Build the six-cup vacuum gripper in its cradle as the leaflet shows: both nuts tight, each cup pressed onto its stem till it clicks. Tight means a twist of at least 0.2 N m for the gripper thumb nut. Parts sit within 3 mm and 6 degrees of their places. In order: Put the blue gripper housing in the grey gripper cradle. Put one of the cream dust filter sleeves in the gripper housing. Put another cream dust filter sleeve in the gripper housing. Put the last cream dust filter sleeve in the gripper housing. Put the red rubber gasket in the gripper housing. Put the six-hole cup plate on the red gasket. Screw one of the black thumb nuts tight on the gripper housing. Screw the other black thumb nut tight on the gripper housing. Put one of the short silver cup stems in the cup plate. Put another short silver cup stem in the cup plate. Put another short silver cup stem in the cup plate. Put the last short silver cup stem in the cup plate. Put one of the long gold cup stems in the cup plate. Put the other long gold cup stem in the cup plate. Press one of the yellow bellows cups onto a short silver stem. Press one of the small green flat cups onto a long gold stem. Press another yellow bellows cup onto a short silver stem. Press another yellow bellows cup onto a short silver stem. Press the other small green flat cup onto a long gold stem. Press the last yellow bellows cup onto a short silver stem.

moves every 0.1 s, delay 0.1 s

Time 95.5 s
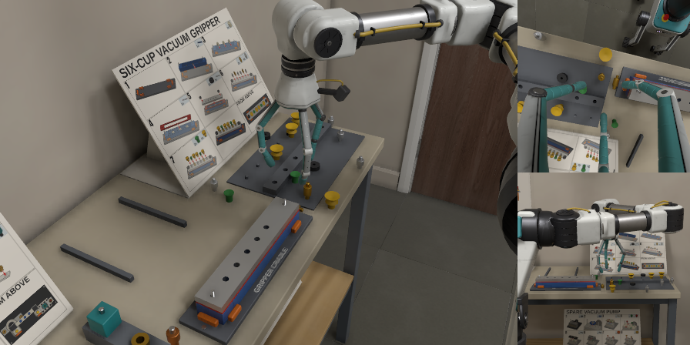C535 R514640461499600500433499426080t500454699i540524700m460523699e607571466

R527511551501454500500
R523521543501457500500
R516528527501465500500
R508527513501474500500
R503519503501485500500
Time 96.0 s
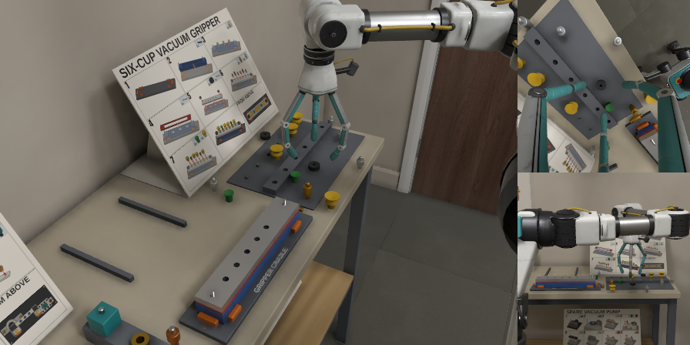C535 R526648483500600499498499400080t500454699i540524700m460523699e617575464

R501511499501493500500
R500504498
R500501498
hold
hold
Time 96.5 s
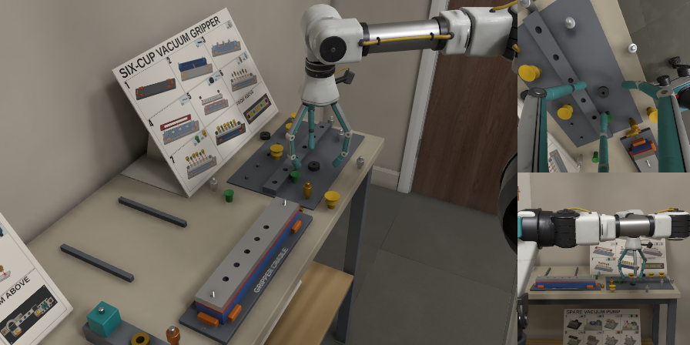C535 R527653484500600500507500400080t500454699i540524700m460523699e617576464

R500500499t500503500i498498499m503499500
Rt500508500i493496499m507496500
R500501499t500512500i490494500m510494500
R500501499t500512500i490494500m510494500
R501501499t500512500i490494500m510494500
R501502500t500504499i495497499m505497499
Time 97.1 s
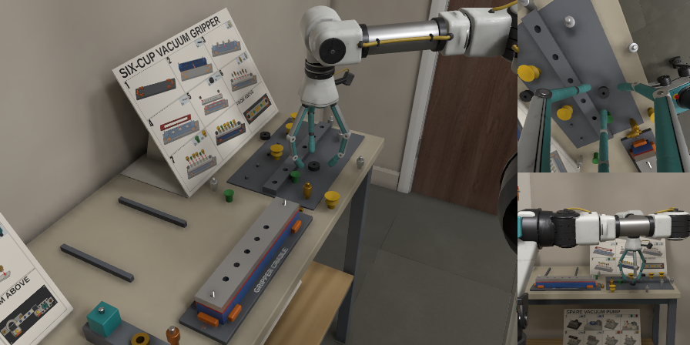C535 R526654484500600500507500400058t500466700i531518700m469518700e617576464

R501504499t500516496i479488494m521488494
R500507499t500503500i497499500m503499500
R500508499t500507499i492496499m508496499
R500506499t500494502i507504503m493504503
R500503499
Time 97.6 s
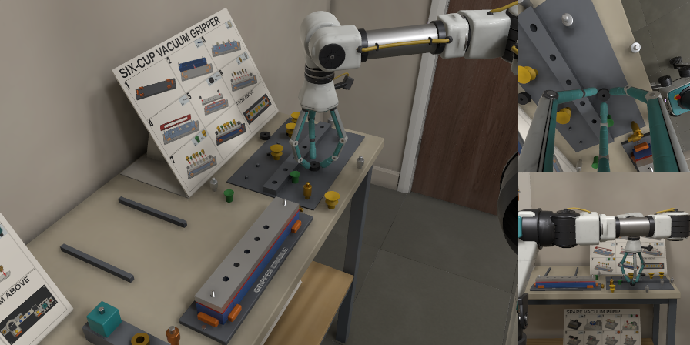C535 R526657484500600500507500400028t500479698i517510698m483510698e616577464

hold
hold
R501499498
hold
Rt500502500i498499500m502499500
Rt500504500i497498500m504498500
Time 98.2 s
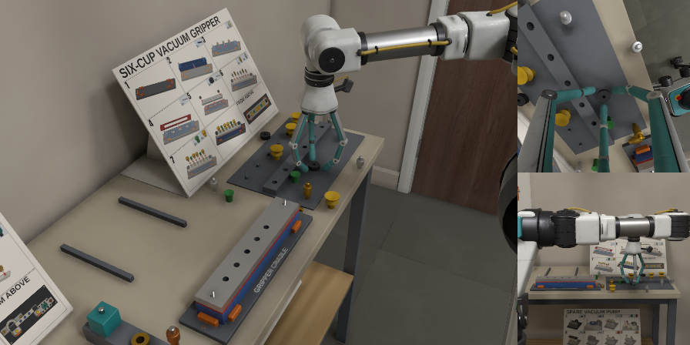C535 R526658484500600500507500400038t500474699i521513699m479512699e616577464

Ri497498500
Rt500504500i497498500m504498500
Rt500504500i497498500m504498500
Rt500504500i497498500m504498500
Rt500504500i497498500m504498500
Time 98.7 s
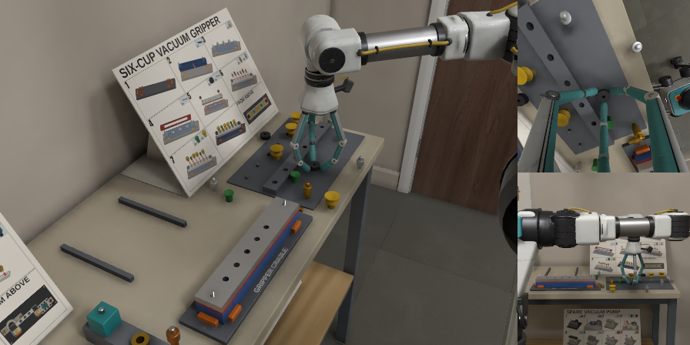C535 R527658484500600500507500400025t500481699i517510699m484509699e616577464

Rt500499500i500500501m500499500
Rt500503499i495497498m505496498
Rt500508497i489494496m510493496
R500497499t500510497i488493496m512494496
R500487499500498500500
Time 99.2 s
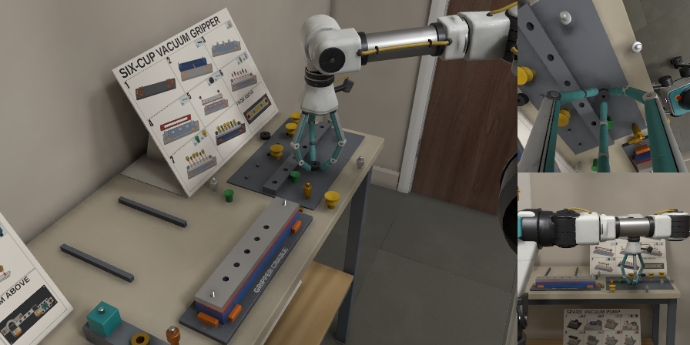C535 R527658484500600500507500400022t500482699i515509699m486508699e616577464

R499475497500494500500
R497461491500485500500i489493496m511493496e499492501
R493454482500475500500i488493496e495490502
R485459468500468500500m512492496e489490503
R479471455500465500500i487493495e483490505
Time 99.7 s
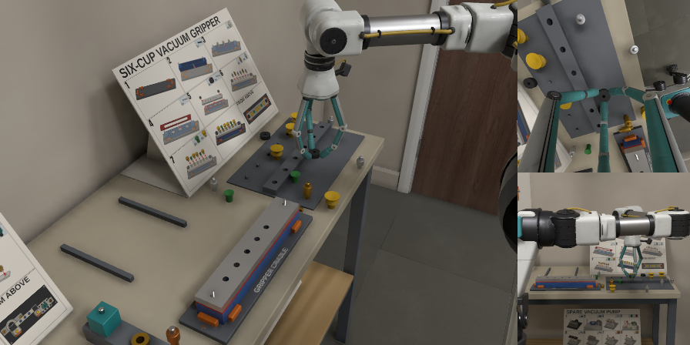C535 R525646482500600500523500403022t500483699i516509699m486509699e616574464

R474484446500464500500t500509497m512492495
R473492442500464499500
R472496440500464500500
R472498440500464500500
R472499440499464500500e464491505
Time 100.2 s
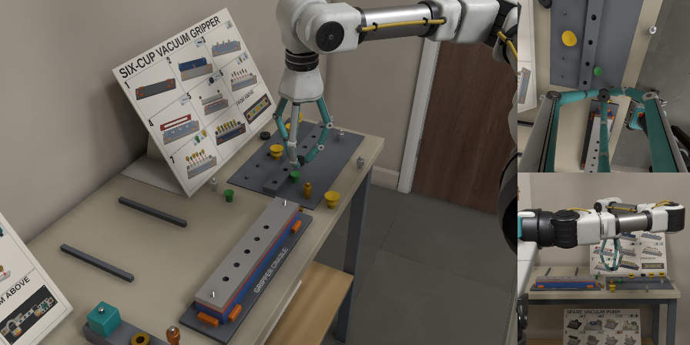C535 R514639460500600501571500429021t500482698i515509699m486508699e605570467

R472499441499464500500e459490503
R472498441499464500500e456488501
R472498441500464500500
R472498440500464500500
R472499441499464500500
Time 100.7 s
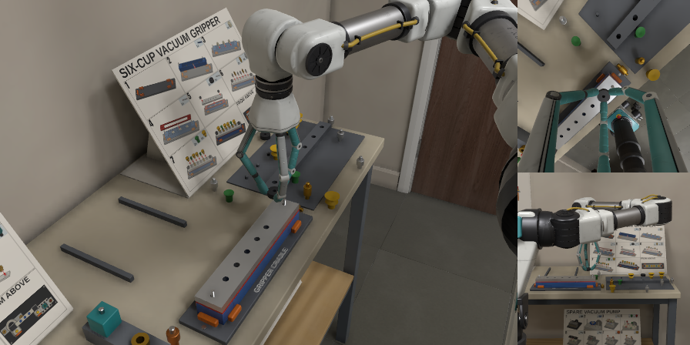C535 R501639434500600501598500478021t500482698i515509699m486508699e585565468

R472499441499464501500
R473498440499464501500e447494488
R472498440499464501500e446493485
R472498441500464500500e444494481
R473499443500465500500e447496479
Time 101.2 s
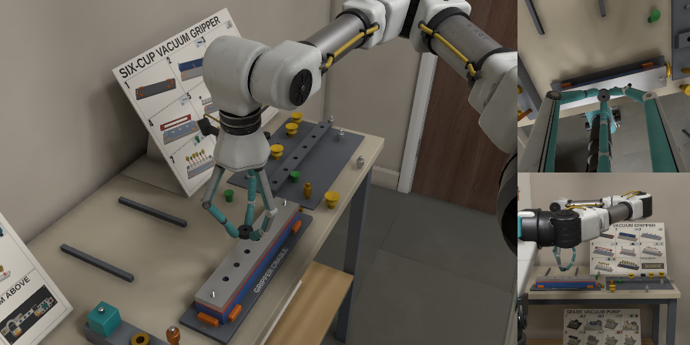C535 R488638407500600500594500534021t500482698i515509699m486508699e559562464

R475500446499468500500e451498477
R481503456499474500500
R486506468499481501500
R492505482500489501500
R497504492
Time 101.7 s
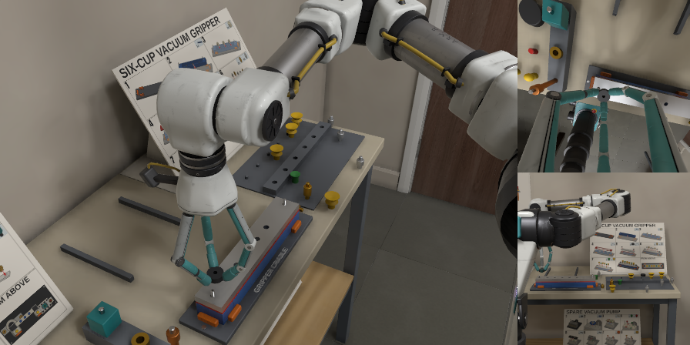C535 R477640385500600500568500574021t500482698i515509699m486508699e537561453

hold
hold
R501500500
hold
hold
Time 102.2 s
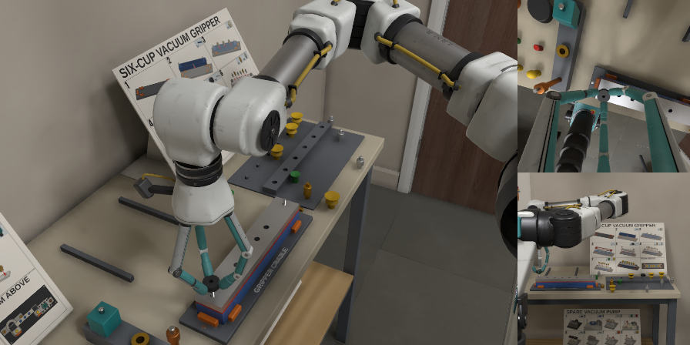C535 R477641385500600500566500575021t500482698i515509699m486508699e536562453

Rt500509498i488492495m513493495
hold
hold
hold
R500500498499500499500
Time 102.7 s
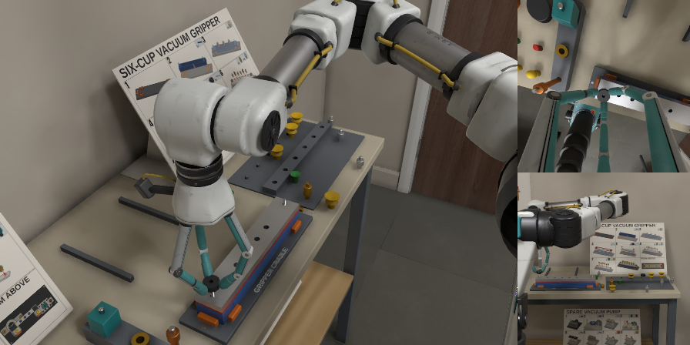C535 R477641385500600500566500575021t500482699i515508699m487508699e536562453

R499501498497500497500
R499502498497500496500
R499502499
R500502499
R501503499m511492495
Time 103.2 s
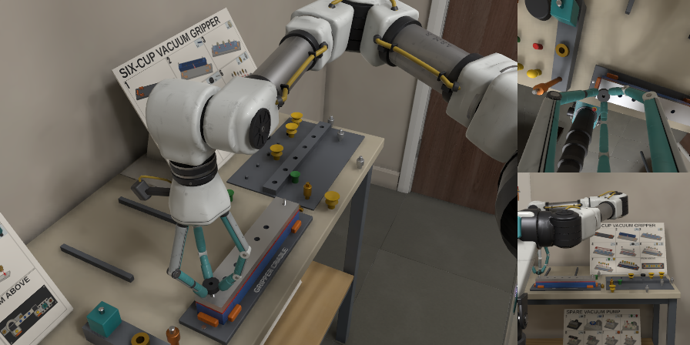C535 R476642384504600497566500575021t500482699i515508699m487508699e536563453

R501504499
R501504499
R501504498
R500504498
R500503498
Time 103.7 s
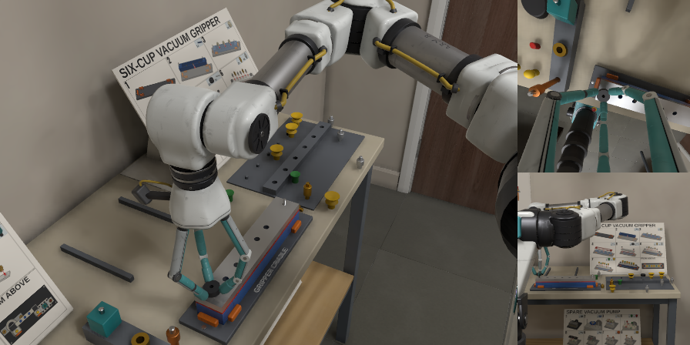C535 R477644384504600497566500575021t500482699i515508699m486508698e536564453

hold
hold
R500499498501523499500t500511496i485491494m515490494
R500500498502546498500t500514495i481489493m518488493e501495500
R500500498503563498500i480489492
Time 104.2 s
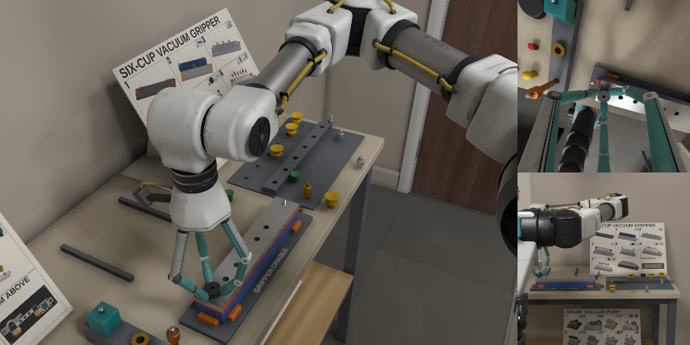C535 R477645384504600497576499564021t500483699i515508699m486509699e535564453

R501499499503567498500m518487492e502492500
R501499499503568498500
R501499499503568498500e502493500
R501500499503568498500
R501499499503567498500e501493499
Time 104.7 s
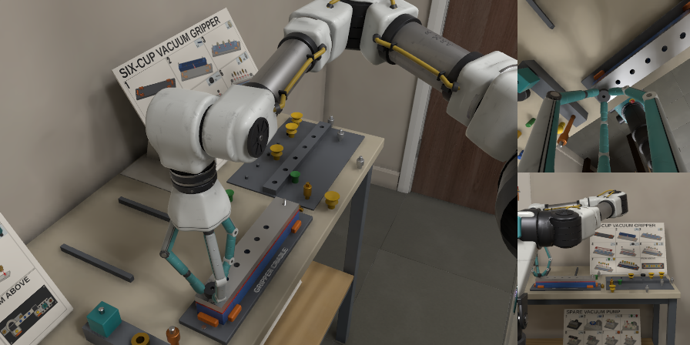C535 R476645384504600497597495478021t500483698i515508698m487508699e536561453

R501499499503567498500
R501499499503568498500e501492499
R501499499503568498500
R501499499503568498500e501490498
R501499499503568498500
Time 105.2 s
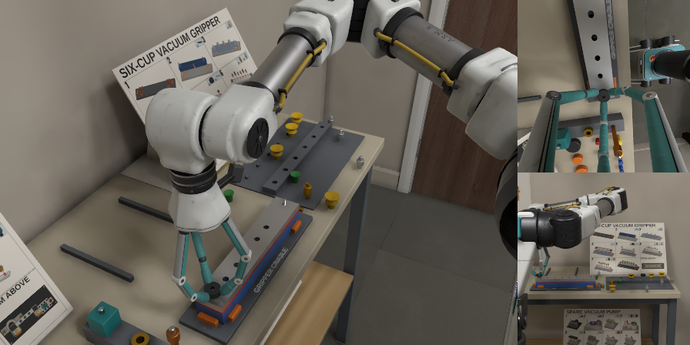C535 R476645384504600497519497402021t500483698i515508699m486508699e536557452

R501499498503568498500
R501500498502568498500e501492498
R501500499502568498500
R501499498503567498500
R501499498503567498500e500491497
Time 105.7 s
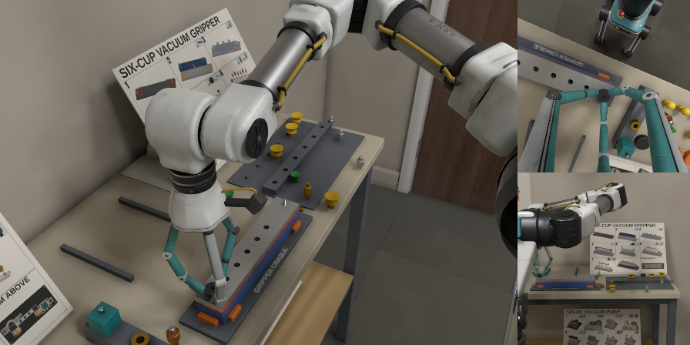C535 R476645384504600497424501435021t500483698i515508698m486508698e536553451

R501499498503568498500
R501499498503568498500e501489498
R501499498503568498500
R501499498503568498500e501488496
R501499498503568499500
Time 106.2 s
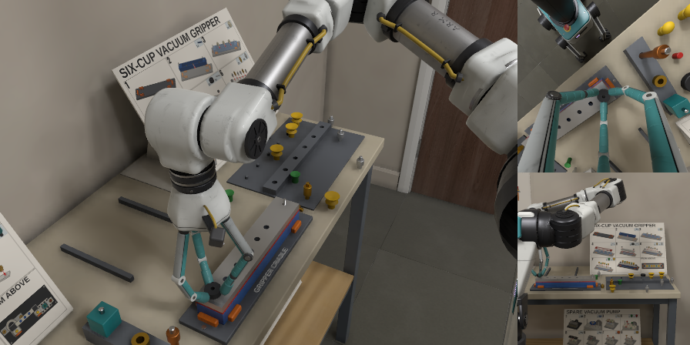C535 R476645385504600498403505523021t500483698i515508698m486508698e536548449

R501499498503568499500e501489496
R501499497502567498500e501487495
R500499497502567498500
R500499498503568498500
R500499498503564499500
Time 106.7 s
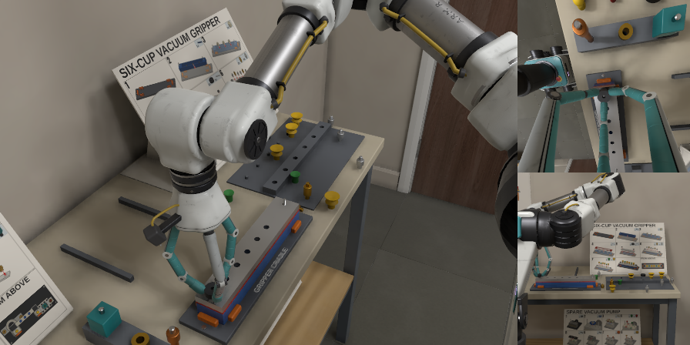C535 R477645385504600497482504598021t500483698i515508698m486509699e536541446

R500499498502545499500
hold
hold
hold
hold
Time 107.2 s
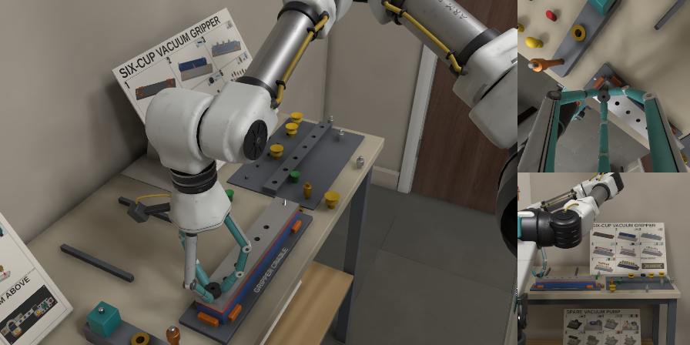C535 R477645385504600497532501595021t500483698i515508698m486508699e536539445

R500499498500497500500t500510497i485492495m514490495
R500499498500490500500t500504499i495497498m505497498e501500501
R500499498499471501500t500499500i501500500m499500500
R500499498498451502500i501500500m499501500
R501499499497438502500t500498500i502500500m499501500e502514508
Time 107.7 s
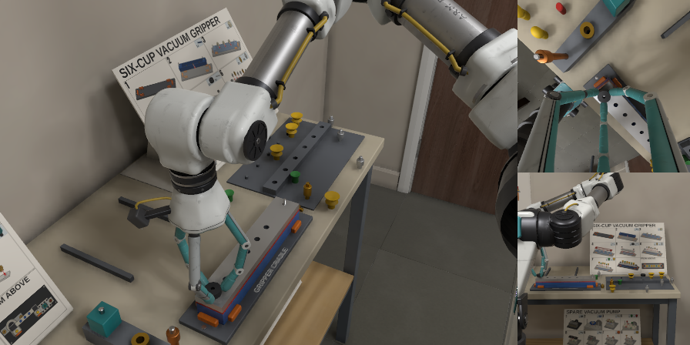C535 R477645384504600498502502600025t500482698i516510699m483509699e536541446

R501499499497434502500t500497500i502500500m500501500
R500499499497433502500
R500499499498433502500t500499500
R500499499498433502500m500501499e500514506
R500499499498432501500
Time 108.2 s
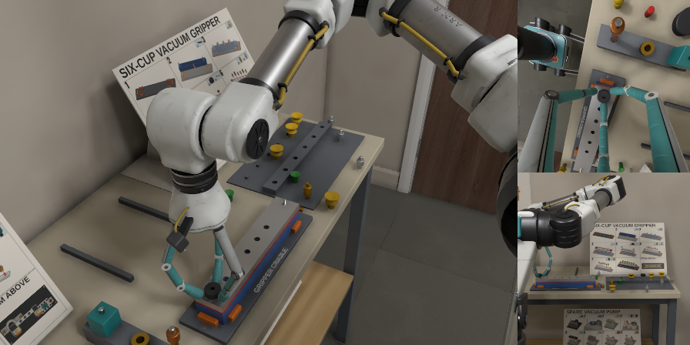C535 R477645384504600497421505561028t500479698i518510699m483510699e536546448

R501499499497432501500i501500500m498501500e501512505
R500499499497433501500t500499500
R500499499497433502500t500498501i501501501m498501501e502510505
R500499499497433502500i501501501
R501499499497433502500
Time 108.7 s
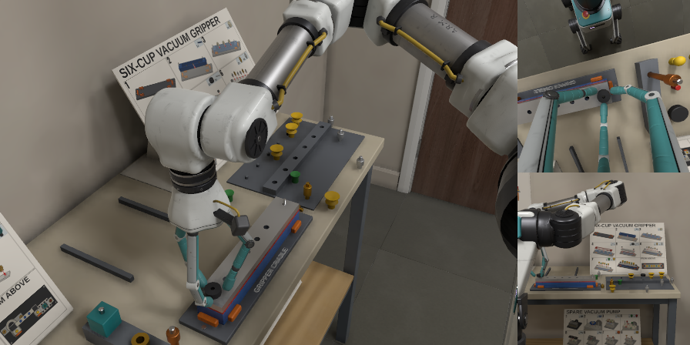C535 R477645384504600497408503462032t500478699i519511699m481511699e536551450

R501499499498433502500t500499500m499500500e501511504
R501499499498432502500
R500499498498432502500e500510503
R500499498497432502500
R500499499497433502500e502508503
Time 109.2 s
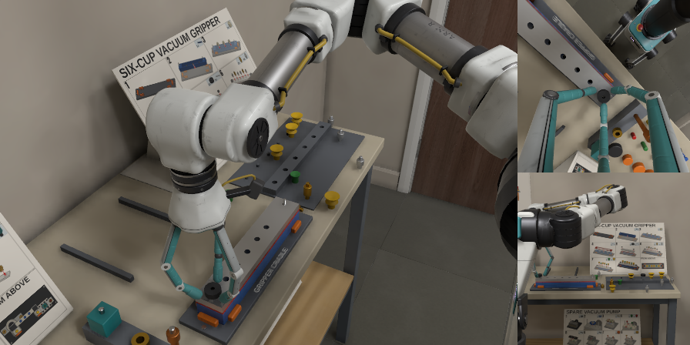C535 R477645384504600497487498401034t500477699i520511700m480511699e536556452

R500499499497433502500
R501499498498433502500
R501499498498433502500e500509502
R500499499498432502500
R500499499497432502500
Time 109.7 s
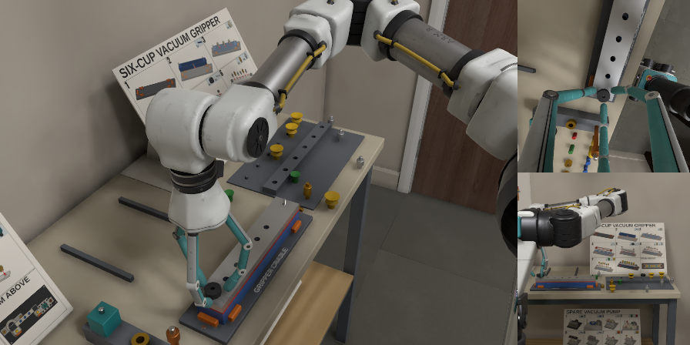C535 R477645384504600497585495447034t500476699i520511700m480511699e536560453

R501499499497433502500e502509503
R501499499497433502500
R501499499498433502500e501507502
R500499499498432502500
R500498499498436502500e501505501
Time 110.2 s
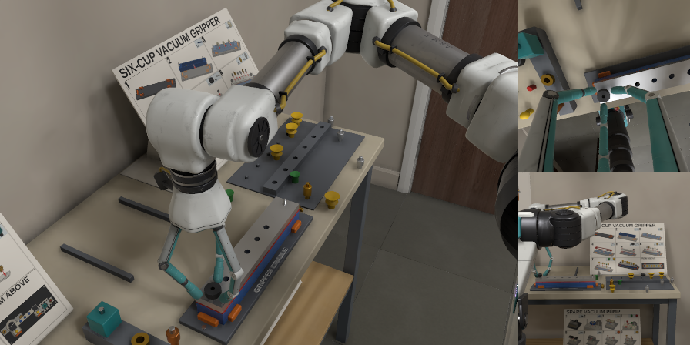C535 R477645384504600497593497538034t500476699i520511700m480511699e536563453

R500499498498456501500
R501499498499478501500
hold
R500499499500499500500
hold
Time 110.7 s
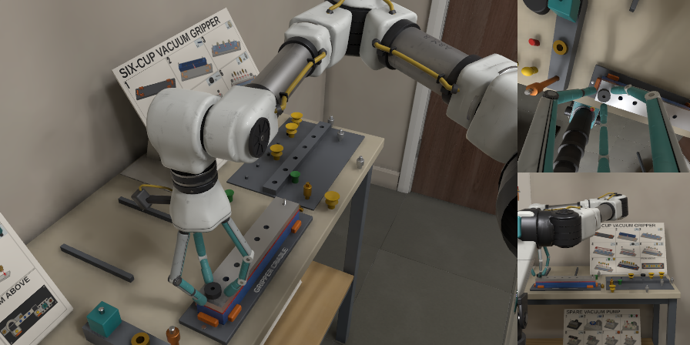C535 R477645384504600497563500578034t500477699i520511700m480511699e536565453

hold
Rt500502500i497498500m502499500
R501499499500501500500t500504500i495497500m504498500
R501499499500504500500t500504500i495497500
R500499499501510500500t500504500i495497500m504498500
R500499498501528499500t500504500i499500499m504498500
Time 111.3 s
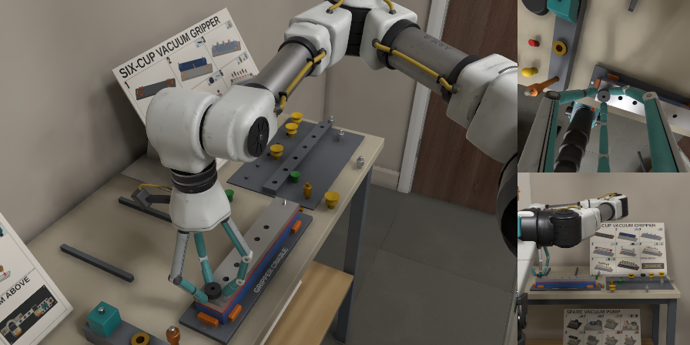C535 R477645384504600497565499576026t500480699i516509700m483510699e536565453

R500499498502547499500t500501500m504498500e501495500
R501499499503561498500t500503499i492496497m505496498
R501499499503566498500t500509497i483492495m511491495
R500499499503567498500t500512496i481491494m513490494e502492500
R500499498503568498500t500513495i481491493m515489493
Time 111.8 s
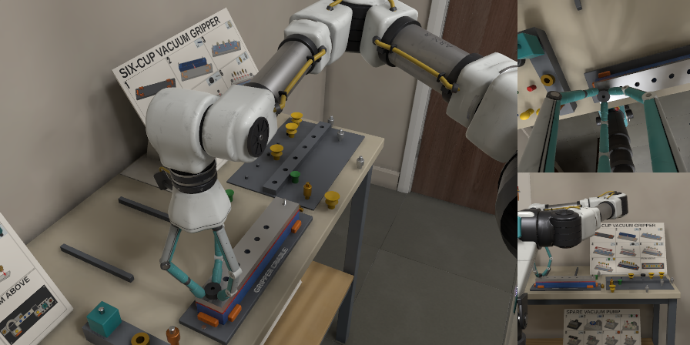C535 R477645384504600497598496517022t500482699i515508699m486509699e536563453

R500499498503568498500t500511496i484492494m513491494
R500499498503568498500t500512496i482490493m515490493e502492500
R500498499503567498500t500514496i480489492m517489493
R500498499503567498500t500515495i478488491m519487492
R500498499503567498500e502494500
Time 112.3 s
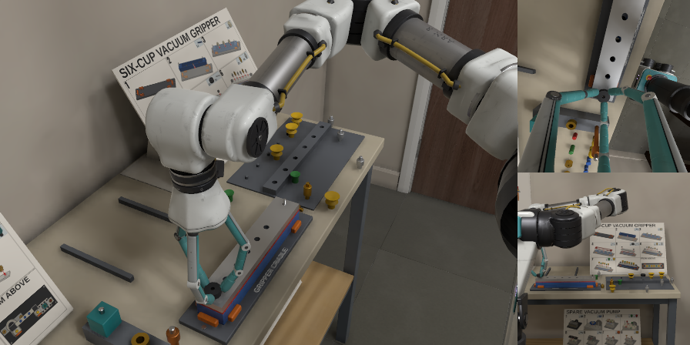C535 R477645384504600497556495417021t500483698i515508699m486509699e536558452

R500498499503568498500t500510497i484492494m513491495
R501498498503568498500t500512496i482491493m515489494e501491498
R501499498503568498500t500511497i483492494m514490495
R501498498503567498500t500510497i484492494m513491495e501488497
R501498499503567498500
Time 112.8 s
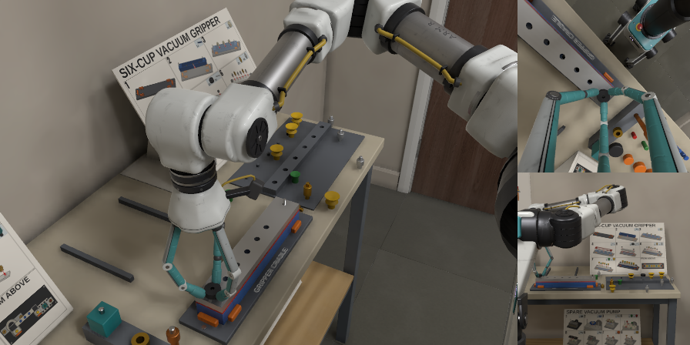C535 R476645384504600497465499406021t500482698i514508699m486509699e536555452

R501499499503567498500t500511497i483491494m514490495
R501499499503568498500i484492494m513491495e502491499
R501499499503568498500m514490495
R501498499503568498500i483491494
R501498499503567498500t500513496i481490493m516489494e501489496
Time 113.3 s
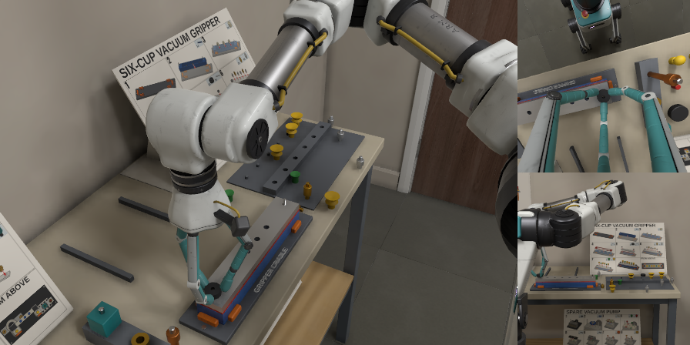C535 R476645384504600497402503483021t500482699i514508699m485509699e536551450

R501499499503567498500t500515495i479489492m519488492
R501499498503567498500t500515495i478488491m519487492e500487495
R501499498503568498500
R501498498503568498500e501486495
R501499498502568498500
